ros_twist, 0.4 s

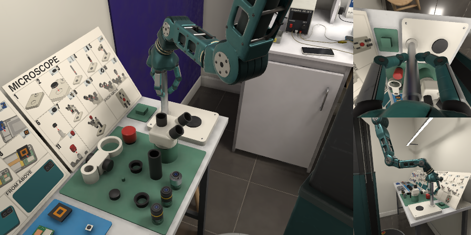R 476 -104 119, -1 1 -100, -100 10 1, 19, tips 0 -18 151, 15 9 151, -15 9 151. Base. Camera -138 462 677, 55 -55 -63, -72 -69 -1

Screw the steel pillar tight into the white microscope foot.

twist: {linear: {x: -0.001, y: 0.001, z: 0.000}, angular: {x: -0.01, y: 0.00, z: -0.01}}
gripper: {position: 0.018}
thumb: {thumb_x: 0.000, thumb_y: -0.050, thumb_z: 0.026}
index: {index_x: 0.061, index_y: 0.035, index_z: 0.039}
middle: {middle_x: -0.063, middle_y: 0.034, middle_z: 0.040}
cmd_vel: {linear: {x: 0.000, y: 0.000}, angular: {z: 0.000}}
